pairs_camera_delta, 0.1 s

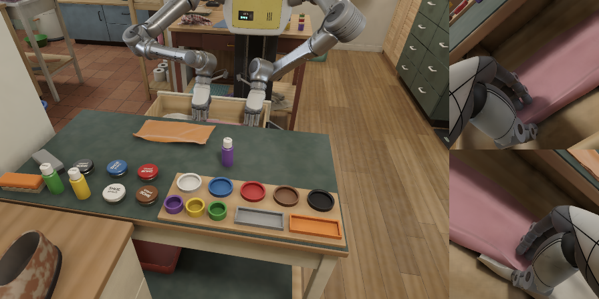R -83 -129 1219, 2 69 72, -24 71 -67, 24, tips 15 31 134, 25 72 135, 6 72 135, -12 69 131. L 104 -98 1193, -1 79 61, 20 -60 78, 29, tips 15 -28 134, 25 -73 135, 6 -72 135, -11 -73 131. Base. Camera 1376, 0 -78 -63

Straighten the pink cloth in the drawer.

R: position x=+1 y=-1 z=+2 rotation rx=+0.3 ry=+0.0 rz=-0.1 grip=-6 thumb thumb_x=+0 thumb_y=+2 thumb_z=+1 index index_x=+0 index_y=-4 index_z=+0 middle middle_x=+0 middle_y=-5 middle_z=+0 ring ring_x=+0 ring_y=-3 ring_z=+0 | L: position x=+1 y=-1 z=+4 rotation rx=+0.3 ry=+0.1 rz=+0.0 grip=-7 thumb thumb_x=+0 thumb_y=-3 thumb_z=+0 index index_x=+0 index_y=+5 index_z=+0 middle middle_x=+0 middle_y=+4 middle_z=+0 ring ring_x=+0 ring_y=+5 ring_z=+0 | base forward=+0 left=+0 turn_left=+0.0
